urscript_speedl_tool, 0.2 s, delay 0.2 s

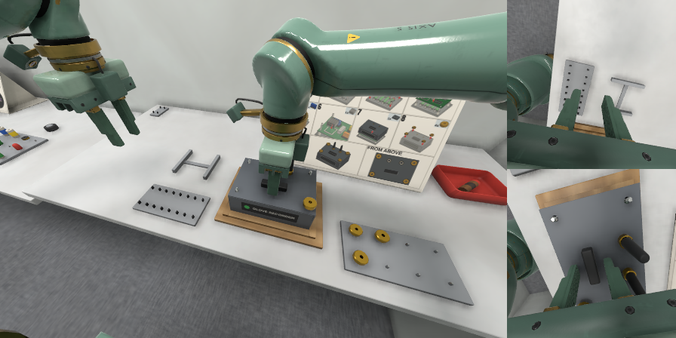R 45 267 233, 0 100 0, 27 0 96, 36. L -261 191 293, 0 100 0, 27 0 96, 32. Base. Camera 1183, 0 70 71, 100 0 0

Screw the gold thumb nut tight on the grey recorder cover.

speedl(in_tool([-0.060, -0.030, -0.019, 0.00, 0.00, -0.44]), a=5) # right
rq_move(171) # right
speedl(in_tool([0.000, 0.000, 0.000, 0.00, 0.00, 0.00]), a=5) # left
rq_move(180) # left
set_base([0.000, 0.000, 0.00])
